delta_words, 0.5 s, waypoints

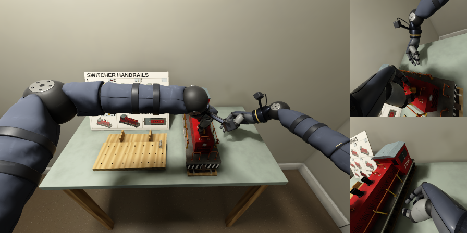R 228 490 485, -74 59 -31, -17 29 94, 4, tips 15 32 125, 16 60 125, 6 43 74, -10 40 66, -21 39 59. L 109 403 395, -9 99 11, -66 2 -75, 10, tips 15 -29 125, 15 -65 126, 7 -43 70, -10 -40 65, -22 -39 58. Base. Camera 1377, 0 65 76, 100 0 0

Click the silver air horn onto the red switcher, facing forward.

R near 1 open 1t500500499i500500500m500500499r500500500l500500500 L left 2 up 18 tipaway 0 close 1t501501500i500501500m499500503r500500500l500500500 B500500500
